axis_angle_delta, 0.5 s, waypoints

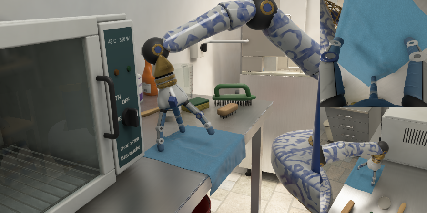R 100 480 25, -20 -22 -95, 63 72 -30, 142, tips 0 -82 147, 71 42 146, -72 42 146. Camera -704 714 374, 93 -20 -30, -23 -97 -7

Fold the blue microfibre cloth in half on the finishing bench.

position: 0.7 0.6 -0.3; rotation: -0.48 0.62 0.62 2.1; thumb: 0.0 0.0 0.0; index: -0.4 0.1 0.1; middle: 0.9 0.2 0.3
